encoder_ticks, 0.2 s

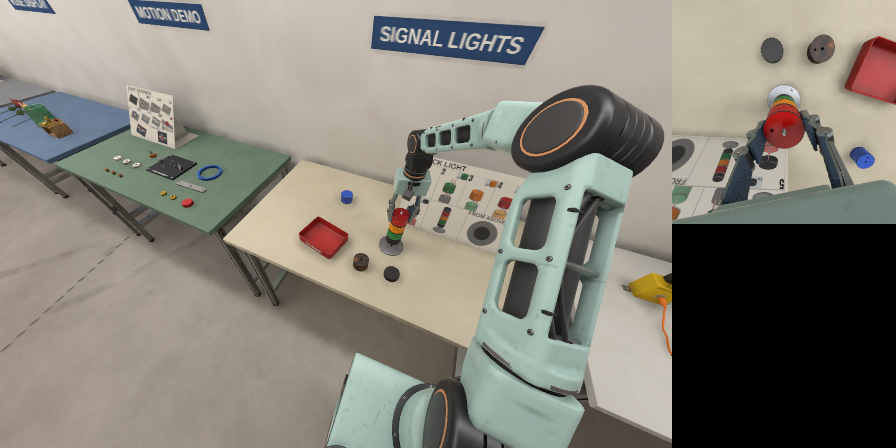R joints 3 46 29 84 -25 56 17, 578 157 182, 0 0 -100, -27 96 0, 57. Torso joints 429. Base. Camera -9 164 762, 61 25 -76, 38 -93 0
2083,2575,2383,3008,1758,2683,2246,57,429,0,0,2048

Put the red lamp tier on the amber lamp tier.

2082,2576,2382,3009,1757,2683,2247,78,429,0,0,2048
